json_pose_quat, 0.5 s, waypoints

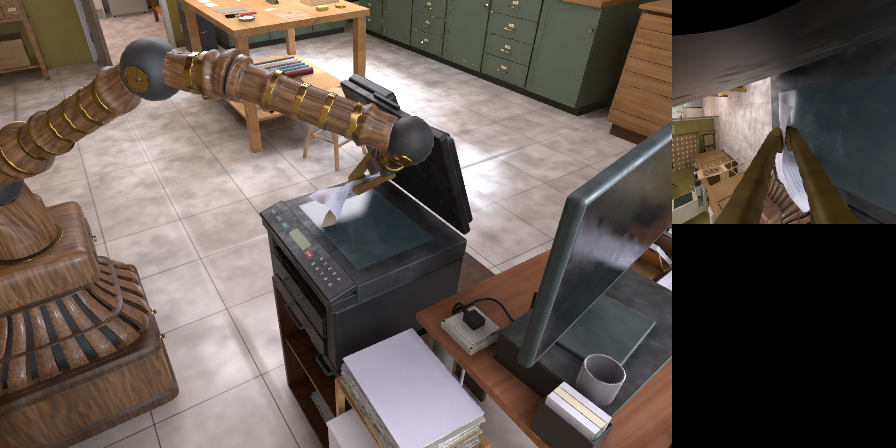R 870 -578 948, 8 72 -69, 11 -69 -71, 2. Camera 311 -1480 1585, 38 71 -59, 87 -49 -3
{"arm": {"position": [0.870, -0.578, 0.948], "rotation": [0.390, -0.918, -0.034, -0.059], "gripper": 0.002}}

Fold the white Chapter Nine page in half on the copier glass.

{"arm": {"position": [0.873, -0.586, 0.942], "rotation": [0.389, -0.919, -0.034, -0.059], "gripper": 0.000}}
